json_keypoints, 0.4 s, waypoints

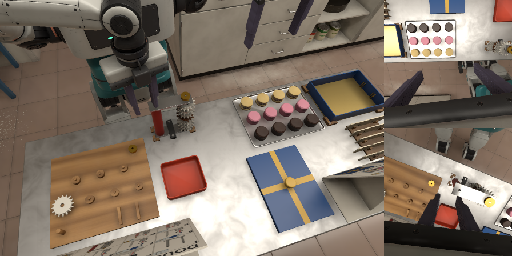R 367 -19 1081, 0 0 -100, -10 100 0, 40. L 350 343 1181, 0 0 -100, 0 -100 0, 128. Base. Camera 741 -61 1573, -46 22 -86, 40 92 2
{"right": {"points": [367.1, -19.2, 1200.5, 369.8, -48.7, 1080.4, 363.8, 10.7, 1080.6]}, "left": {"points": [350.5, 343.1, 1300.9, 350.3, 269.2, 1180.8, 350.4, 417.2, 1180.9]}, "base": [0.0, 0.0, 0.000]}

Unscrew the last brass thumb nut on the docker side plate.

{"right": {"points": [358.5, 50.6, 1203.7, 337.7, 30.5, 1083.4, 381.3, 71.3, 1083.9]}, "left": {"points": [350.3, 343.3, 1300.9, 350.3, 269.3, 1180.9, 350.3, 417.3, 1180.9]}, "base": [-0.4, 0.0, 0.000]}
